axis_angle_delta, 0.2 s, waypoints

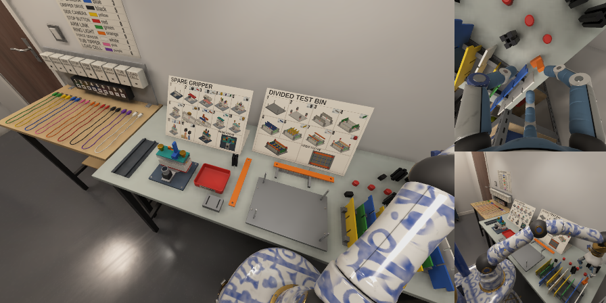R 522 -377 926, -1 0 -100, 16 -99 0, 53, tips 0 -34 147, 30 17 147, -30 17 146. Base. Camera 14 177 1477, 63 22 -75, 33 -94 0

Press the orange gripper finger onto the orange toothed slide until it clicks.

position: 0.4 -2.6 -2.7; rotation: -0.54 -0.67 -0.51 0.7; gripper: 5.3; thumb: 0.0 0.0 0.0; index: 0.0 0.0 0.0; middle: 0.0 0.0 0.0
base: 0.0 0.0 0.0
